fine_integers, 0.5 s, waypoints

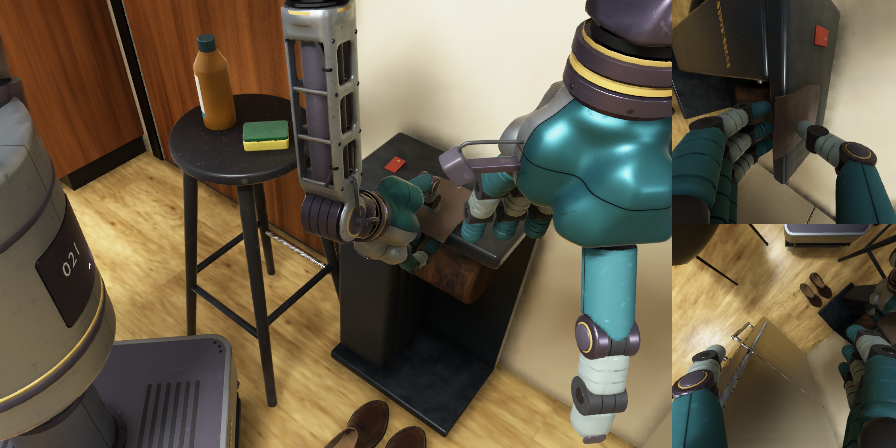R 740 -271 344, 0 0 -100, 0 100 0, 202, tips 0 -119 232, 37 116 235, 0 116 235, -37 116 235. L 751 207 9, 56 56 -61, 43 44 79, 40, tips 0 35 232, 37 -33 234, 0 -33 234, -37 -33 235. Camera 510 -606 781, 6 73 -68, 100 -9 -1
74020,-27104,34397,0,-31399,-5,20170,0,-11906,23206,3685,11640,23470,0,11640,23470,-3685,11641,23470,75121,20673,853,9764,23598,11511,3964,0,3537,23200,3685,-3275,23443,0,-3257,23444,-3685,-3270,23478

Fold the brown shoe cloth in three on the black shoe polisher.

74030,-27115,34388,0,-31409,10,20170,0,-11900,23209,3685,11633,23473,0,11633,23473,-3685,11633,23473,75157,20774,3187,9760,23592,11505,3982,0,3549,23191,3685,-3315,23436,0,-3250,23436,-3685,-3311,23471
